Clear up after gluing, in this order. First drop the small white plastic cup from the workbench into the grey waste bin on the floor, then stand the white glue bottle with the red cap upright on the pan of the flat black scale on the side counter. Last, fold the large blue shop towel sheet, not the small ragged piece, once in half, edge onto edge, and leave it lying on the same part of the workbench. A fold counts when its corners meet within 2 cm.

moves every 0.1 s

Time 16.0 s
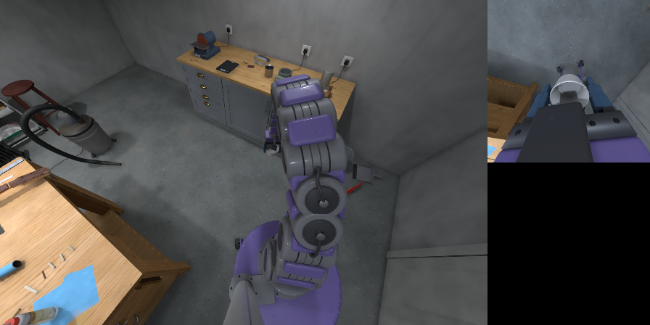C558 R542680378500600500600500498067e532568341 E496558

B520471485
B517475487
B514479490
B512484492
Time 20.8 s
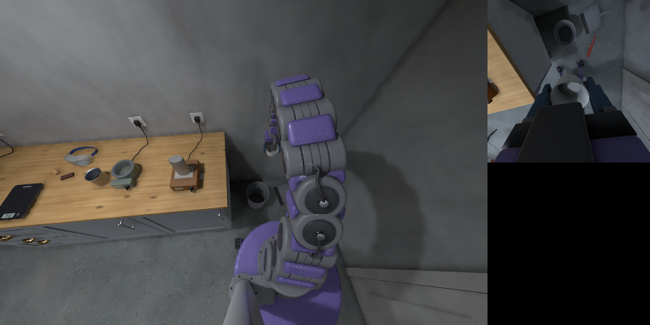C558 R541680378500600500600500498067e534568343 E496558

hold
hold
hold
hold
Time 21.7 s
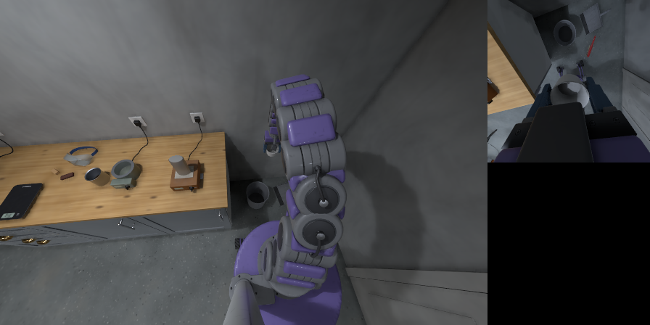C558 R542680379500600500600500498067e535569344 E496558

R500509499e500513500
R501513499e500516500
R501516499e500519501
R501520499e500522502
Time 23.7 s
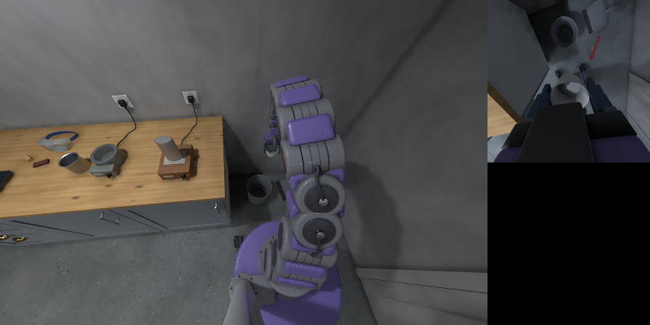C558 R542681379500600500600500497067e535571344 E496558

R500521499e500523502
R501519499e501522502
R501518499e500521501
R500519499e500522501
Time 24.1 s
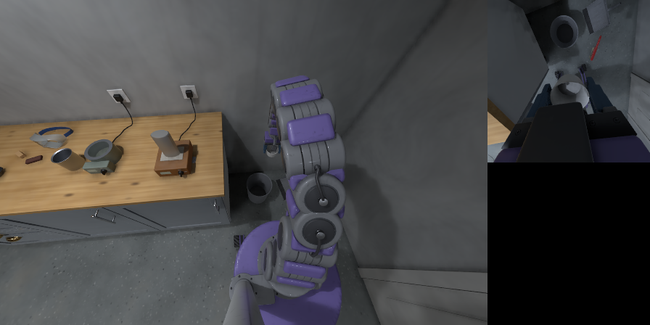C558 R542681379500600500600500498067e535570344 E496558

R500520499e500522501
R500519499e500521501
R500517499e500520501
R500518499e500521501
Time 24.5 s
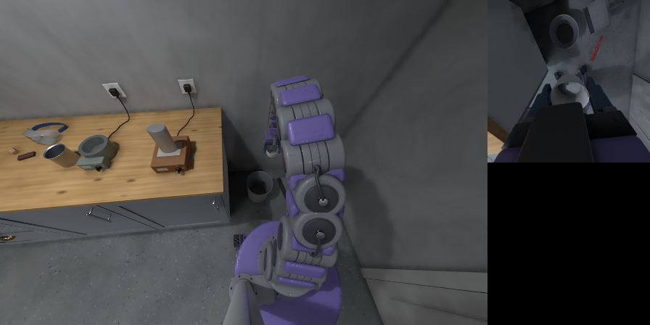C558 R542681379500600500600500498067e535570344 E496558

R501520499e500522501
R501519499e500522502
R500519499e500521501
R500518499e500521501
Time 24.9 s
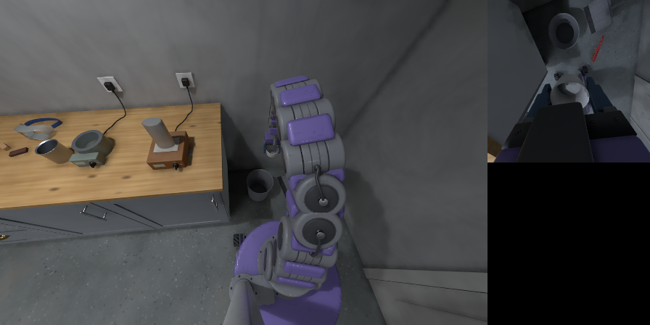C558 R542681379500600500600500497067e535571344 E496558

R500516499e500520500
R501512499e500516499
R500508499e500512500
R500504500e500507501
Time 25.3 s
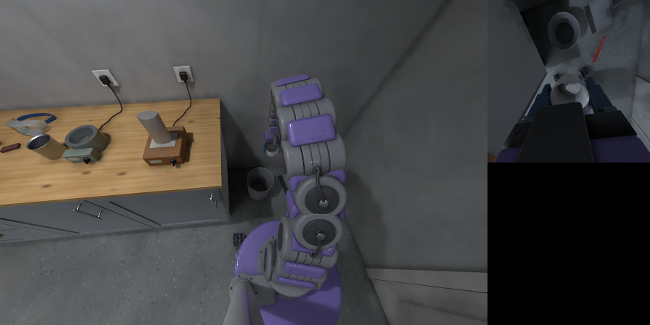C558 R542679379500600500600500498067e535568343 E496558

hold
hold
R500509503501500500500
R499520508502500500500
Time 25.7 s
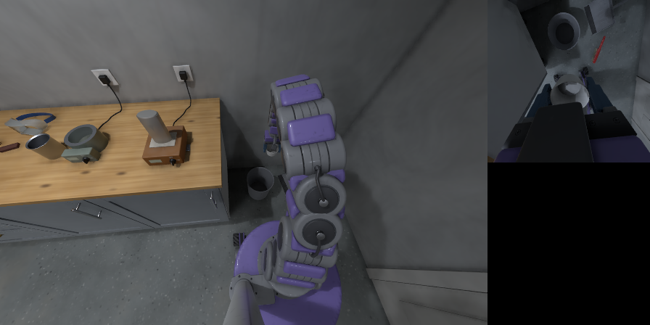C558 R542681380500600501600500498067e535570345 E496558

R498531513503500500500
R498538517504499500500
R497544519504499500500
R497547520505499501500
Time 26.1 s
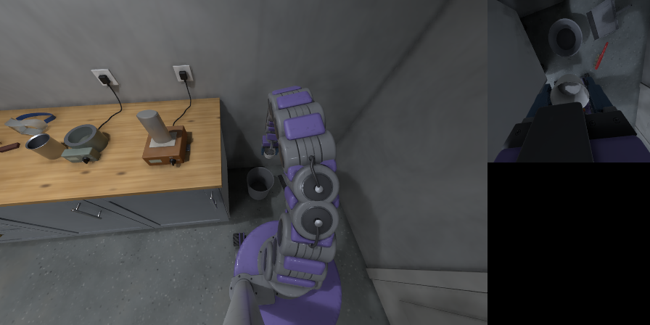C558 R541698386501600504600499498067e536584352 E496558

R497547519506499501500
R498547518506500500500
R498548515505500500500
R498548516506499500500
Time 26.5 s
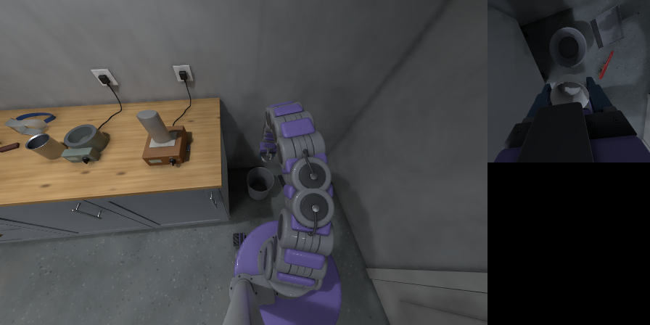C558 R540719394500599510600500499067e537603360 E496558

R498549514506499500500
R498549511506500501500
R498548511506500501500
R498549509506500500500
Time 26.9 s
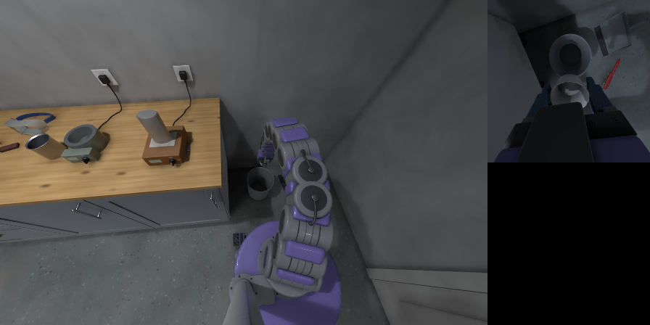C558 R539742400500599517600500499067e540625364 E496558

R499550506506500500500
R499549506506500501500
R499550504506500500500
R500550502506499500500
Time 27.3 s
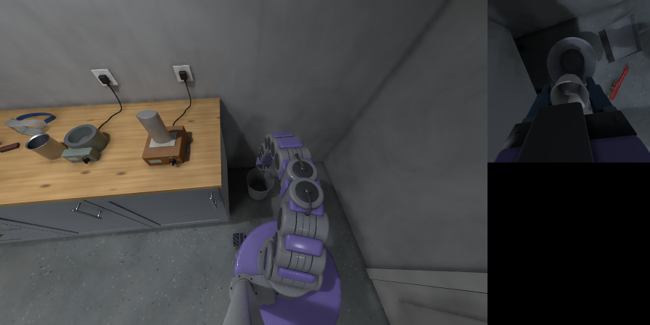C558 R539762402500598522600501499067e541648365 E496558

R501547501506500500500
R501543500506500500500
R501534500505500499500
R501521501
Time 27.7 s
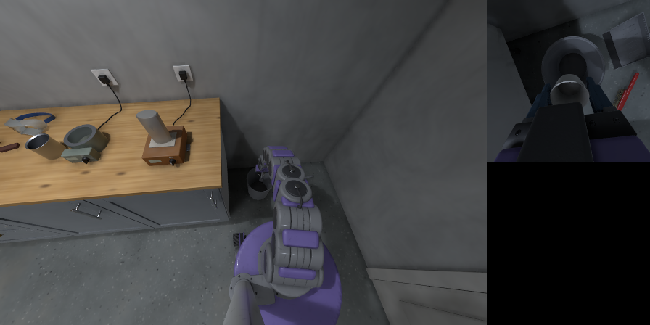C558 R539782403500596529600501499067e540668362 E496558

R500510499502500500500
R499501501
hold
hold
